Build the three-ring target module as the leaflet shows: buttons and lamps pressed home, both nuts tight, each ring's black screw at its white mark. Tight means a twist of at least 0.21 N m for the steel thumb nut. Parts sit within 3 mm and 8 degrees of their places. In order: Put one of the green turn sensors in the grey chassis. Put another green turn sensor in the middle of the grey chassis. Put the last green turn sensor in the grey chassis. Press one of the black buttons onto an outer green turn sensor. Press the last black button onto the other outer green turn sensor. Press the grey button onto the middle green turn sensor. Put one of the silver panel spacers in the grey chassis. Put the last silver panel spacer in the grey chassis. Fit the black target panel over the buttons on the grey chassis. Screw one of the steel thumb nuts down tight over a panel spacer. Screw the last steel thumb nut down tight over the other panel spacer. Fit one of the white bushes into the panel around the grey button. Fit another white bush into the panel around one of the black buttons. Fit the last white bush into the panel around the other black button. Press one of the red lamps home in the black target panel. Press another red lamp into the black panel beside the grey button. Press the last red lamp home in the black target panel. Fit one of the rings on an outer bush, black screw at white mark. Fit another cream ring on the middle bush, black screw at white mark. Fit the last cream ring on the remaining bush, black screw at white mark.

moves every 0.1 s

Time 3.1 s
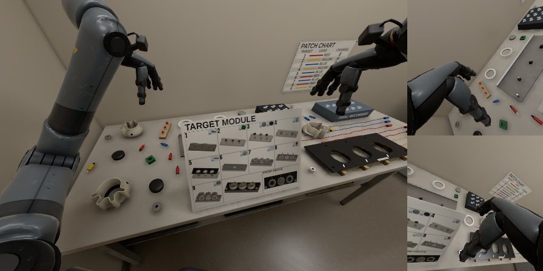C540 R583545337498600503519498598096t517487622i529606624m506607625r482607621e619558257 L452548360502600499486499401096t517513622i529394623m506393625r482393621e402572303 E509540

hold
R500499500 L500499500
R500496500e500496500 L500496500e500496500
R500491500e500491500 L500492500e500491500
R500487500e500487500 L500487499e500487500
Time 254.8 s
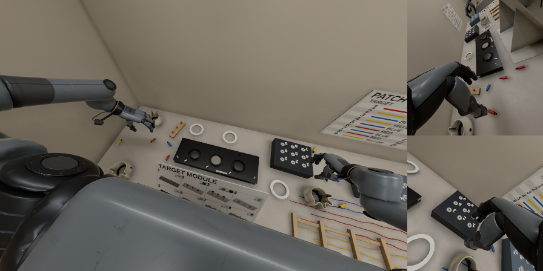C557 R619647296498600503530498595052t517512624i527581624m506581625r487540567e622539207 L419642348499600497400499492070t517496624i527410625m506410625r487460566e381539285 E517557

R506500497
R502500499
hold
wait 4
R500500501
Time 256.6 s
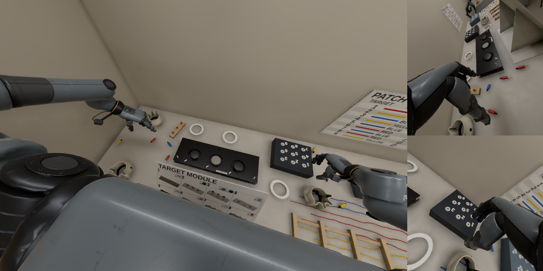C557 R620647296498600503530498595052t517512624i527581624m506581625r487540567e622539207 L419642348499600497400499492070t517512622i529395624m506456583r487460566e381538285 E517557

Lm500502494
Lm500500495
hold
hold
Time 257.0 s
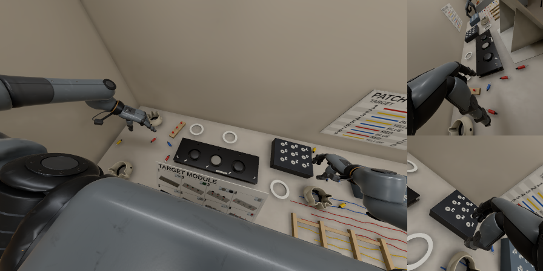C557 R620647296498600503530498595052t517512624i527581624m506581625r487540567e622539207 L419642348499600497400499492071t516513622i529394624m506457576r487460566e381538285 E517557

L499504491500503500500t500495502i499505502
L498508480500507500500t500490502i499511502
L497512470500510500500t500488501i499511501
L496515462500513500500t500489501i499511500
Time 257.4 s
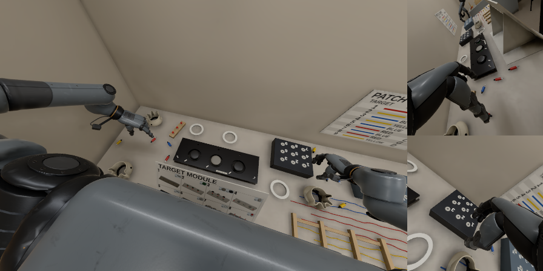C557 R620647296498600503530498595052t517512624i527581624m506581625r487540567e622539207 L419645341499600498400499501058t516505623i528405626m506456575r487460566e381538283 E517557

L496517459500515500500i499509499
L496517459500515500500t500496499i499510500
L495516459499514500500t500497498i499511500
L495516459499514500500t500493499i499505500
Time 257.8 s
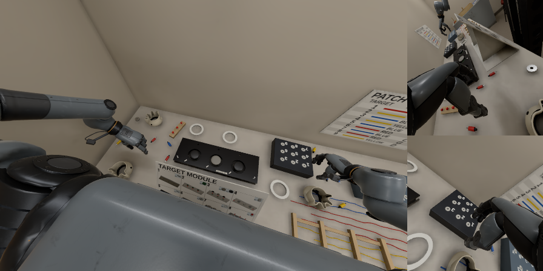C557 R620647296498600503530498595052t517512624i527581624m506581625r487540567e622539207 L417651325498600498402499521045t517497624i527415625m506456575r487460566e380536281 E517557

L497517459500514500500t500490500i500504500
L498517460500513500500t500493500i499507499m500500499r500500499
L498518459499512500500t500501500i500502500m500500501r500500501
L499519458499510500500t500498500m500500501
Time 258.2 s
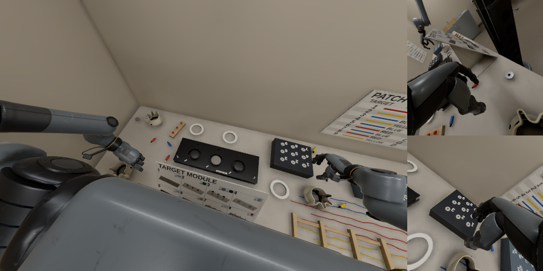C557 R620647296498600503530498595052t517512624i527581624m506581625r487540567e622539207 L415660305498600498409499542032t517489624i526424625m506456574r487460566e379537279 E517557

L500521459500508500500t500493499i499506499m500500499r500500499
L500522461500506500500t501482498i499516497m500500497r500500497
L500520466t500499500i500498500m500500499r500500499
L500517471m500500501r500500501
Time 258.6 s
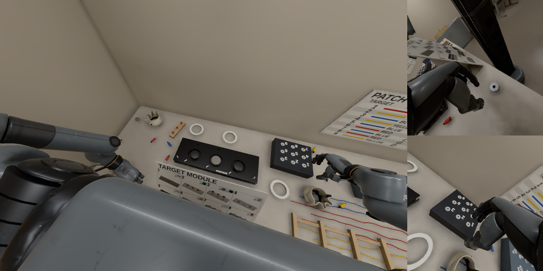C557 R620647296498600503530498595052t517512624i527581624m506581625r487540567e622539207 L415669288498600498414500550017t517478623i525432623m506456573r487460565e378541279 E517557

L500512479
L500508486
L500504493
Lt500501500i500499500
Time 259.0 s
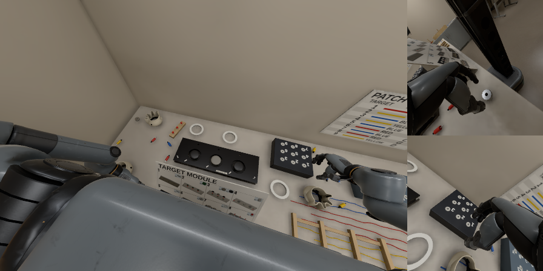C557 R620646296498600503530498595052t517512624i527581624m506581625r487540567e622539207 L415673281498600498414499550031t517486624i526422625m506456575r487460566e378543279 E517557

hold
hold
L501503500
L501507499
L501512498
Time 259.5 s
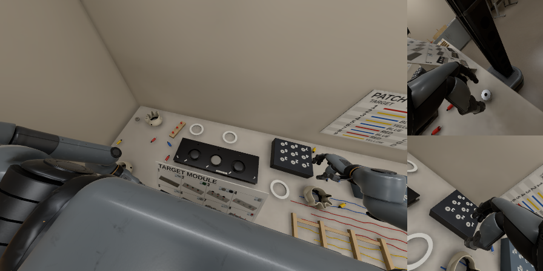C557 R620647296498600503530498595052t517512624i527581624m506581625r487540567e622539207 L416675281498600498414500550031t517486624i526421625m506456575r487460566e378545279 E517557

L501515499
L501514499
L501512498
L501508498
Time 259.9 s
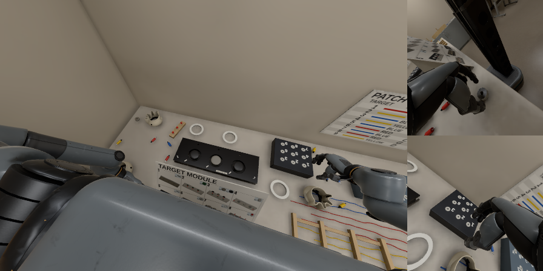C557 R620646296498600503530498595052t517512624i527581624m506581625r487540567e622539207 L416681280498600498414500550031t517486624i526421625m506456575r487460566e378550280 E517557

L501505499e502503504
hold
R500501500
hold
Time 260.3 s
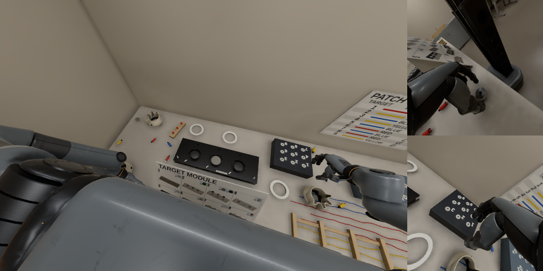C557 R620647296498600503530498595052t517512624i527581624m506581625r487540567e622540207 L416683280498600498414499550031t517486624i526421625m506456575r487460566e378552281 E517557

hold
hold
L500501499
L500502499
L500504499
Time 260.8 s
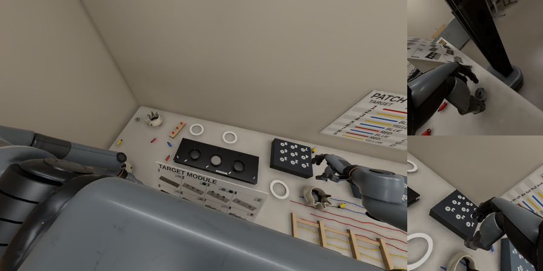C557 R620647296498600503530498595052t517512624i527581624m506581625r487540567e622540207 L416684279498600498414499550031t517486624i526421625m506456575r487460566e378553281 E517557

L499505500
L499504500
L500503500
L501503500
